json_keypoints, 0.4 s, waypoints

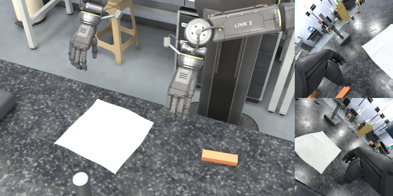R 509 -350 158, -1 0 -100, 100 -4 -1, 50, tips 13 8 105, 18 70 106, 3 71 105, -10 70 102, -23 75 91. L 597 -40 162, -1 0 -100, -100 4 1, 49, tips 13 -8 105, 18 -70 106, 3 -70 105, -10 -70 102, -23 -75 91. Camera 1239 143 836, -66 -27 -70, -38 93 0
{"right": {"points": [510.6, -349.9, 278.2, 474.6, -348.9, 158.5, 544.4, -351.7, 157.9], "thumb": [12.7, 7.8, 104.6], "index": [17.6, 70.0, 105.6], "middle": [3.4, 70.5, 105.4], "ring": [-10.5, 70.0, 102.3], "little": [-23.0, 74.7, 90.9]}, "left": {"points": [597.8, -40.8, 281.7, 562.3, -39.0, 161.9, 631.6, -41.5, 161.4], "thumb": [12.8, -8.3, 104.6], "index": [17.6, -70.1, 105.6], "middle": [3.4, -70.4, 105.3], "ring": [-10.5, -69.7, 102.2], "little": [-23.0, -75.1, 91.5]}}

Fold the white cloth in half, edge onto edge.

{"right": {"points": [596.3, -337.7, 210.6, 568.3, -334.5, 90.7, 624.1, -340.4, 90.6], "thumb": [13.1, 11.6, 104.1], "index": [17.6, 66.7, 105.2], "middle": [3.4, 66.6, 104.9], "ring": [-10.5, 67.2, 102.3], "little": [-23.5, 69.0, 92.0]}, "left": {"points": [632.3, -130.0, 213.8, 604.7, -127.5, 93.6, 661.4, -133.1, 94.0], "thumb": [12.2, -11.7, 104.1], "index": [17.6, -66.7, 105.2], "middle": [3.4, -65.6, 104.2], "ring": [-10.5, -67.5, 102.2], "little": [-23.6, -69.3, 92.2]}}
